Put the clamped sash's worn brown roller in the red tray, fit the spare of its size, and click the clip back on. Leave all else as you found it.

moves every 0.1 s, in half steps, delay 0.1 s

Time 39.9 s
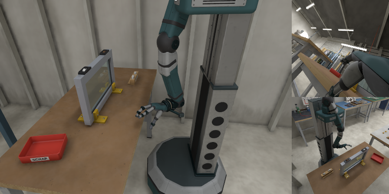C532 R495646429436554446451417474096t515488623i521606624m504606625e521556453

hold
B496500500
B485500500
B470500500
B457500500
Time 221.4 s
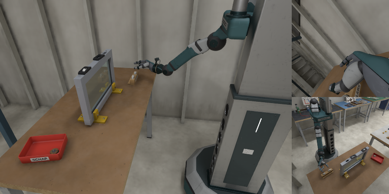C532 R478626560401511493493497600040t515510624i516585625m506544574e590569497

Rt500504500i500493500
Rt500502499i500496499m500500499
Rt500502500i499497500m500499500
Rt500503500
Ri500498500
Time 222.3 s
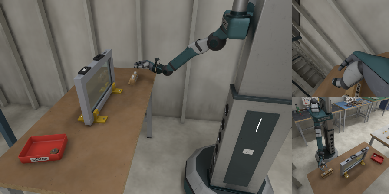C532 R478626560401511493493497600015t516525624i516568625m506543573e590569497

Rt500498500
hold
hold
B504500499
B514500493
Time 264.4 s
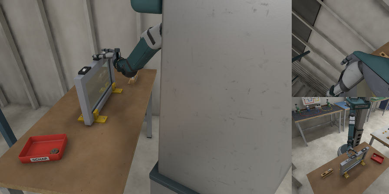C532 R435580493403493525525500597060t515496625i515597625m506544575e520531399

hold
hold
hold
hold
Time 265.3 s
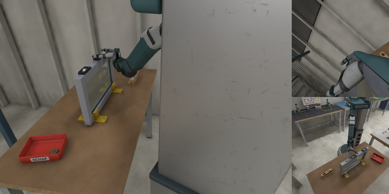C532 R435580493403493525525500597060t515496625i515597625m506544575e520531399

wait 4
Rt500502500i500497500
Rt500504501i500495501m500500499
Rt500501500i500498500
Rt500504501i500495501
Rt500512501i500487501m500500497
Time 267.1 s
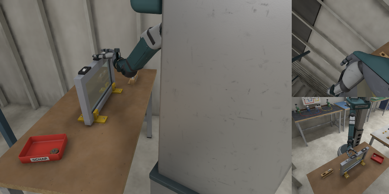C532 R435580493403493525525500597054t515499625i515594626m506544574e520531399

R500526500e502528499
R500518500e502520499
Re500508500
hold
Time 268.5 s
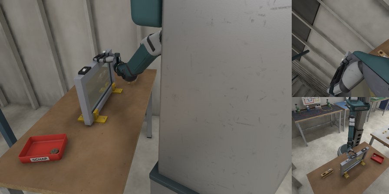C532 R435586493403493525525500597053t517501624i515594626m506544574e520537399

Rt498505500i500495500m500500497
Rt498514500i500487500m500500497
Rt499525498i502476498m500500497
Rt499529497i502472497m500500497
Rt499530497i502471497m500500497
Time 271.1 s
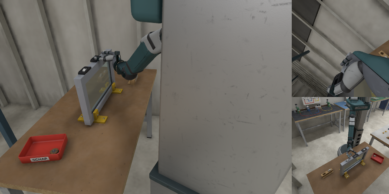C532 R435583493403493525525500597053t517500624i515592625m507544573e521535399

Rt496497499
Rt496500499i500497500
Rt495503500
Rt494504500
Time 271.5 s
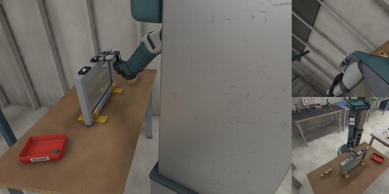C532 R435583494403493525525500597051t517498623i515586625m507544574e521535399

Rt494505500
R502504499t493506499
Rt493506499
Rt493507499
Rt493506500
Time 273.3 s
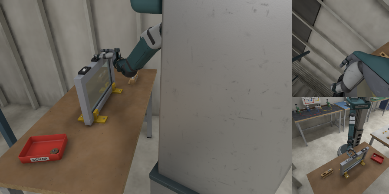C532 R435580494403493525525500597039t513510624i515585625m507544574e520531399

Rt501494500i500505500
Rt501486500i500514500
Ri500512500
Ri500508500
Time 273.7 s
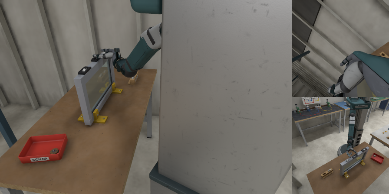C532 R435580493403493525525500597050t515503624i515591626m507544574e520531399

hold
hold
hold
hold
B502500495
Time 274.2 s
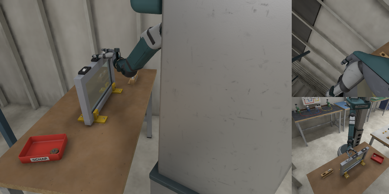C532 R435580493403493525525500597062t515495624i515599626m507544574e520531399

B506500482
B511500467
B513500462
R504500502 B510500470
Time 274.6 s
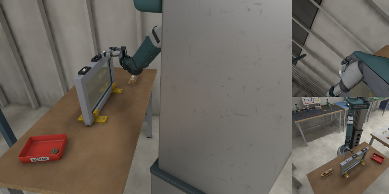C532 R446580503405493531531500595062t515495624i515599626m507544574e524531402

R499500498 B507500486
R495498494 B513500498
B527500502
B538500501
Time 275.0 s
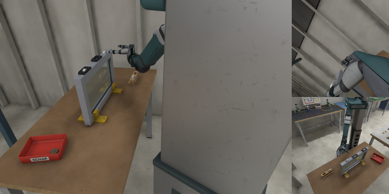C532 R454580509406493535535500594062t515495624i515599626m507544574e530531407

B540500500
B532500500
B516500502
B503500511
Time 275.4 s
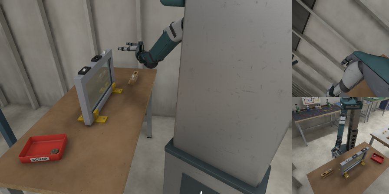C532 R465580524406493535535500594062t515495624i515599626m507544574e540531419

B498500526
R499500498 B499500541
B500500546
B500500538
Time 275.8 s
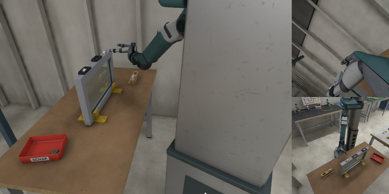C532 R451580513404493526526500597062t515495624i515599626m507544574e536531418

B500500520
hold
R504498502
hold
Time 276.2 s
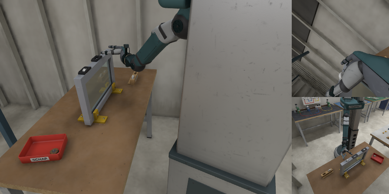C532 R443580508402493521521500598062t515495624i515599626m507544574e532531417

hold
R499500498
hold
hold
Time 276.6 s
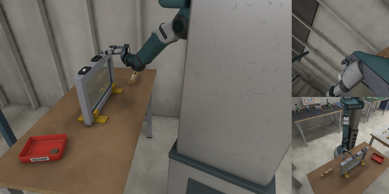C532 R443580508403493521521500598062t515495624i515599626m507544574e532531417

hold
hold
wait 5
B498500500
B487500500
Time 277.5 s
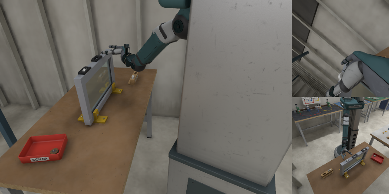C532 R443580508403493521521500598062t515495624i515599626m507544574e532531417

B472500500
B459500500
B456500500
B462500500
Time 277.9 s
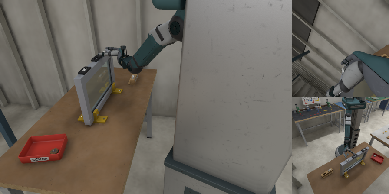C532 R438580499403493521521500598062t515495624i515599626m507544574e527531407

B476500500
hold
hold
hold
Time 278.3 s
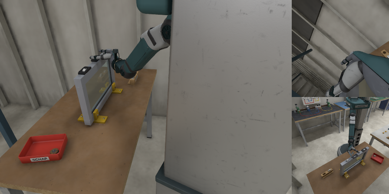C532 R432580489403493521521500598062t515495624i515599626m507544574e522531398

hold
hold
hold
hold
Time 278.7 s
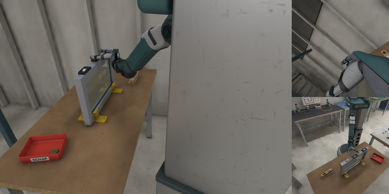C532 R433580489403493521521500598062t515495624i515599626m507544574e522531398

hold
hold
hold
hold
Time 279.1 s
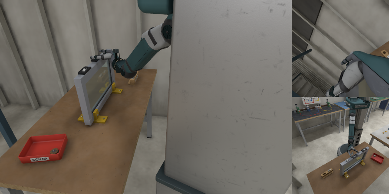C532 R433580489403493521521500598062t515495624i515599626m507544574e522531398

hold
hold
hold
hold
hold
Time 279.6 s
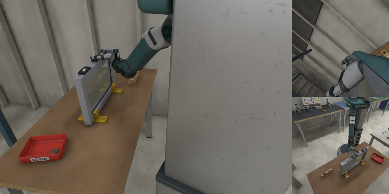C532 R433580489403493521521500598062t515495624i515599626m507544574e522531398

B498500500
hold
hold
hold
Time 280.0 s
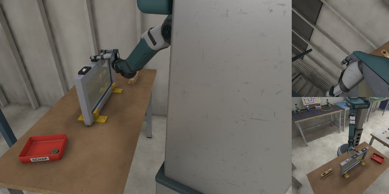C532 R432580489403493521521500598062t515495624i515599626m507544574e522531397

hold
hold
hold
hold
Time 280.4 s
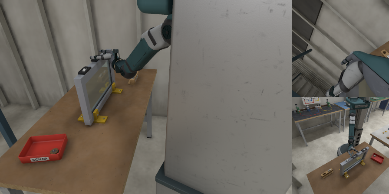C532 R433580489403493521521500598062t515495624i515599626m507544574e522531397

hold
hold
R500504500499500498500
R500508500499500496500
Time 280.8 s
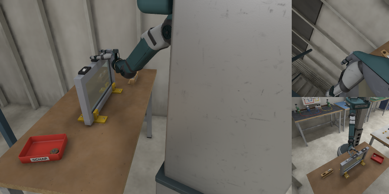C532 R433580489403493521521500598062t515495624i515599626m507544574e522531397

R500510500498500494500
R500512500498500494500
R500512500498500494500
R500510500496500495500
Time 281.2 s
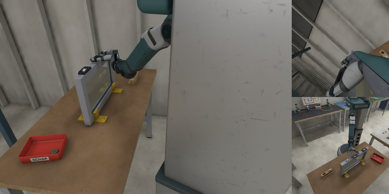C532 R432582489402497521521500598062t515495624i515599626m507544574e521531398

R500510500496500495500
R502510499499500496500
R500506500500500497500
hold
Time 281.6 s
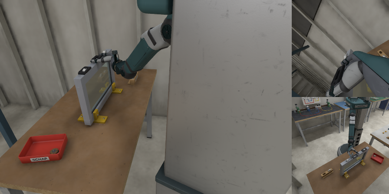C532 R433585489402501522522501598062t515495624i515599626m507544574e521531398

R500500500
hold
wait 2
Rt500505500i500496500
hold
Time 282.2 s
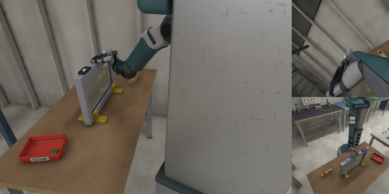C532 R432585489402501522522501598062t515495624i515599626m507544574e521530398

Ri500497499
Rt499504500i500498500
Rt499500500i500499500
Rt500499500
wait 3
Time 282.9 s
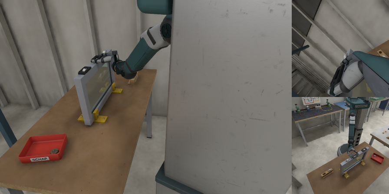C532 R432585489402501522522501598055t515499624i515594626m507544574e521530398

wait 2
R500502500e504508495
R500504500e504510495
Re502504499
hold
Rt499500500
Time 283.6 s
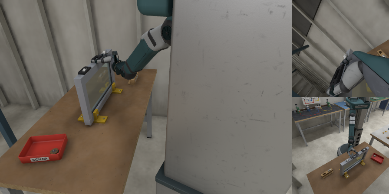C532 R432586489402501522522501598055t516499624i515594626m507544574e521532398

hold
hold
Rt498500500
Ri500501499
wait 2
Ri499501500
Rt498506500i499492500
Rt499506500
hold
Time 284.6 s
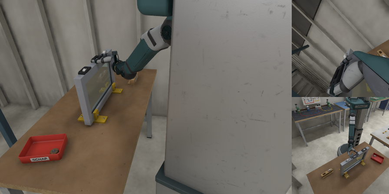C532 R432586489402501521521501598053t516500624i515593625m507544574e521532398

Rt499501500
Rt499505501i500494501m500500499
Rt499510501i500490501m500500497
Rt499511500i500489500
Rm500500497
Rm500500497
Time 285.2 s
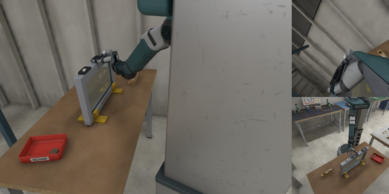C532 R432586489402501522522501598048t516503625i515588625m507544572e521532398

Rm500500497
Rm500500497
hold
Rm500500497
hold
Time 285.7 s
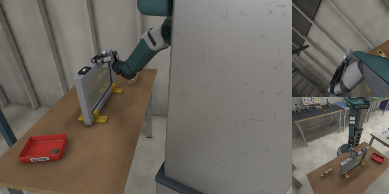C532 R432586489402502522522501598047t516503624i515587625m507544567e521532398

Rm500500497
hold
hold
Ri501490500m500501499
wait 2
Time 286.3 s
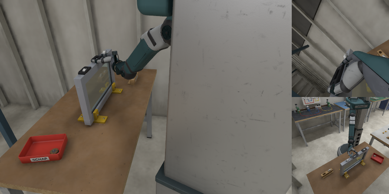C532 R432586489402502522522501598048t516503624i515587625m507544564e521532398

hold
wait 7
R502498499e500498500
R502496499e500496500
Re500496500
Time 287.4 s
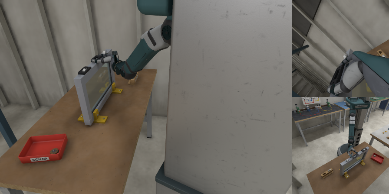C532 R432586489402502522522501598048t516503624i516587625m507545563e521531398

hold
hold
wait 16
R502496499500500503500
R502492499501500504500t501510500i500491500
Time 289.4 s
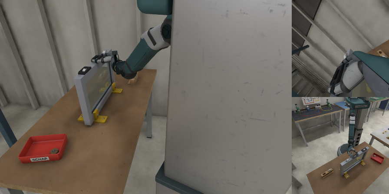C532 R433585489402501522522501598048t515503624i516587625m507545563e521531398

R502490499502500506500
R502490499502500506500
R502492499501500504500
R502494499501500504500
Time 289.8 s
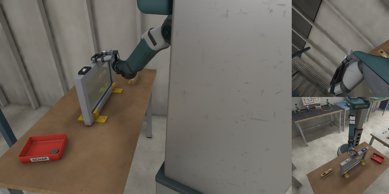C532 R433583489402498522522501598048t516503624i515587625m507545563e522531398

hold
hold
hold
hold
R502498499
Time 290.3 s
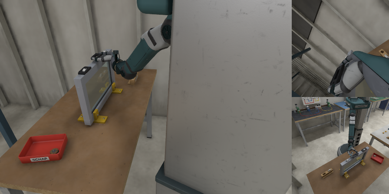C532 R433583489402496522521501598048t516503624i515587625m507545563e522531398

R502496499501500502500
R502496499
R500496500501500502500
R500496500500500503500
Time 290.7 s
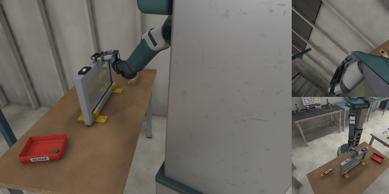C532 R433582488402495521521501598048t516503624i515587625m507545563e522532397

R500494500500500503500
R502498499501500502500
hold
hold
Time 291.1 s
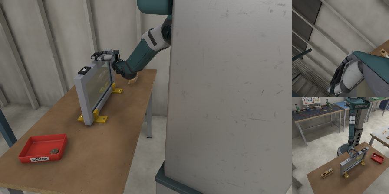C532 R433581488403493521521501598048t516503624i515587625m507545563e522531397

R500498500
hold
hold
hold
B507500501
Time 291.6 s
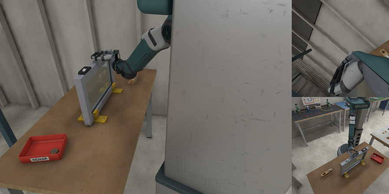C532 R433581488403493521521501598048t516503624i515587625m507545563e522532397

R500500500 B518500503
B531500505
B542500507
B552500508
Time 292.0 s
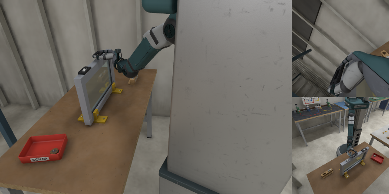C532 R434581492402493521521501598048t516503624i515587625m507545563e525531404

B559501509
B562501510
B563501509
B562500509
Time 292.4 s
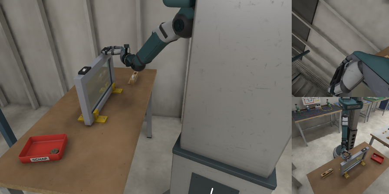C532 R443581512402493518518501598048t516503624i515587625m507545563e535531424

B559500509
B551500509
B542500507
B531500505
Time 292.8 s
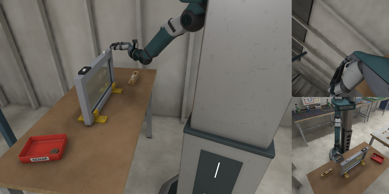C532 R450581530401493516516501599048t516503624i515587625m507545563e544531446

B518500503
B506500498
B500500484
B499500469
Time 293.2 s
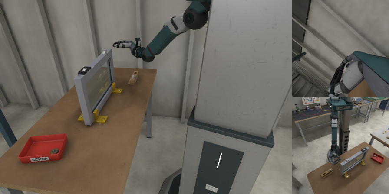C532 R453581539401493515515501599048t516503624i515587625m507545563e548531454

R504500502 B499500461
B500500467
B500500482
B500500486
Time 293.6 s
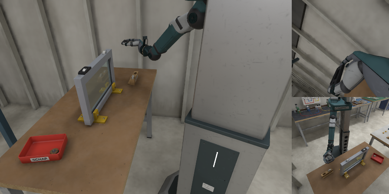C532 R466581549403493523523501597048t516503624i515587625m507545563e553532456

B500500475
R502500503 B500500463
B500500464
B500500479
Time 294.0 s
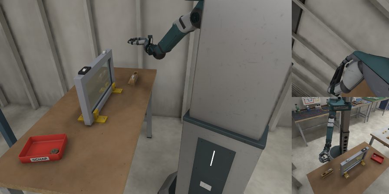C532 R478581557405493531531501595048t516503624i515587625m507545563e557531458

R498498497
R496498498
hold
hold
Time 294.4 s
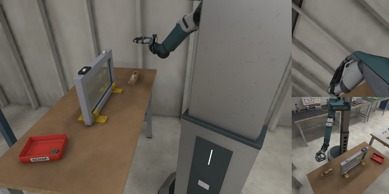C532 R484581561406493535535501594048t516503624i515587625m507545563e559531459

hold
hold
hold
hold
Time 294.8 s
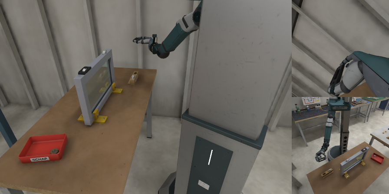C532 R484581561406493534534501594048t516503624i515587625m507545563e559531459

hold
hold
B495500499
B484500499
B469500500
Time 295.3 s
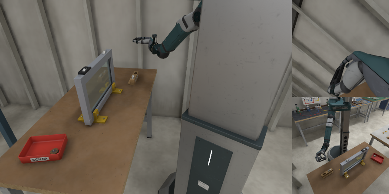C532 R483581560406493535535501594048t516503624i515587625m507545563e559531458

B455500500
B446500500
B443500500
B446500500
